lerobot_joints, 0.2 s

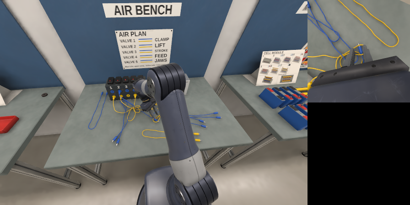R joints -19 46 76 -14 85 156, 470 82 64, -33 -38 -86, -74 68 -1, 26. Torso joints 480. Base. Camera 21 145 657, 69 -8 -72, -11 -99 0
{"j1.pos": -18.9, "j2.pos": 46.0, "j3.pos": 75.6, "j4.pos": -14.4, "j5.pos": 85.2, "j6.pos": 156.3, "grip.pos": 24, "t1.pos": 480.3, "forward.pos": 0.0, "left.pos": 0.0, "turn_left.pos": 0.0}

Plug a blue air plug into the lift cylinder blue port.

{"j1.pos": -19.8, "j2.pos": 48.7, "j3.pos": 71.6, "j4.pos": -13.7, "j5.pos": 86.8, "j6.pos": 156.9, "grip.pos": 14, "t1.pos": 480.2, "forward.pos": 0.0, "left.pos": 0.0, "turn_left.pos": 0.0}
